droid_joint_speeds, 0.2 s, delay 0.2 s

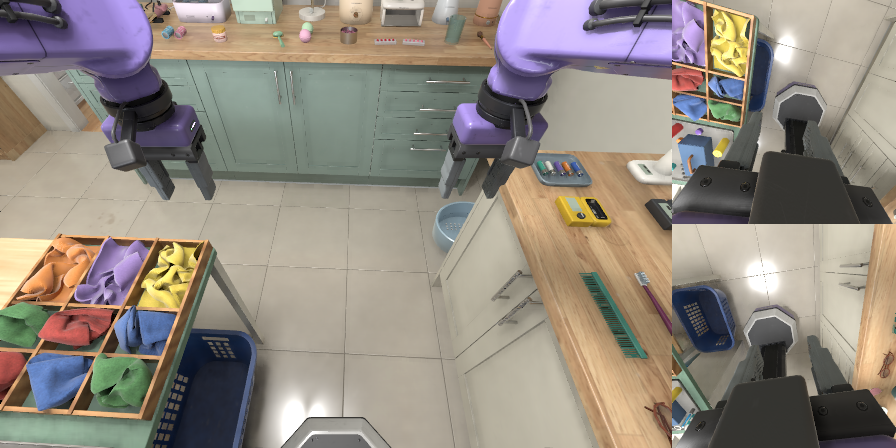R joints 162 30 31 106 -9 -90 63, 452 -198 381, -1 0 -100, 0 -100 0, 56. L joints 169 23 20 108 -3 -85 50, 449 222 381, 0 0 -100, 0 -100 0, 52. Torso joints 797. Base. Head 0 52. Camera 128 0 706, 61 0 -79, 0 -100 0

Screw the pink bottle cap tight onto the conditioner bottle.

[-0.04, -0.03, 0.01, -0.04, 0.01, 0.00, -0.01, 0.40, -0.03, 0.00, 0.00, -0.03, 0.00, 0.00, -0.01, 0.44, 0.000, 0.000, 0.000, 0.21, 0.00, 0.00]
